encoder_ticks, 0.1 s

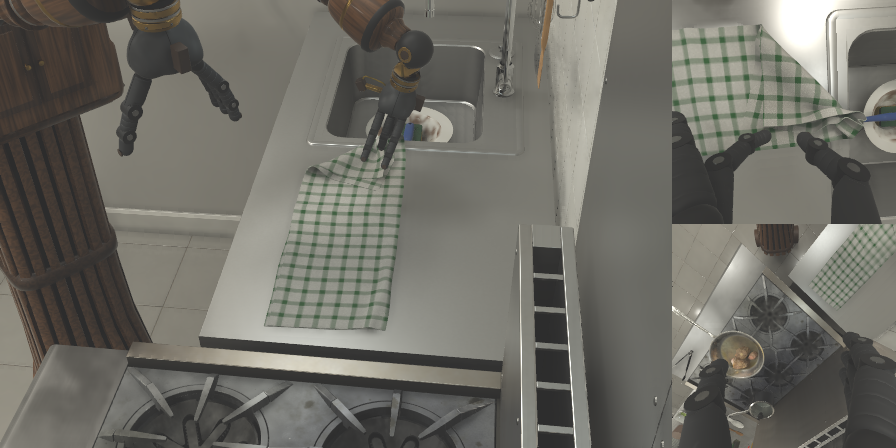R joints 110 -22 7 8 -115 -65, 666 29 583, 0 0 -100, 0 100 0, 126, tips 0 -75 145, 23 74 147, 0 74 147, -23 74 147. L joints -16 74 77 84 -85 -68, 328 646 106, -21 -17 -96, -60 80 0, 29, tips 0 24 145, 23 -103 129, 0 -22 147, -23 -103 129. Torso joints 938. Camera 1598 -367 1225, -63 43 -64, 59 80 -4
3303,1795,2122,2143,737,1303,126,0,-75,145,23,74,147,0,74,147,-23,74,147,1868,2886,2923,3005,1077,1277,29,0,24,145,23,-103,129,0,-22,147,-23,-103,129,938

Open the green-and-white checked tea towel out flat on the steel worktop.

3305,1795,2118,2144,739,1302,126,0,-75,145,23,74,147,0,74,147,-23,74,147,1851,2895,2933,3033,1108,1375,29,0,25,145,23,-103,129,0,-22,147,-23,-102,129,938
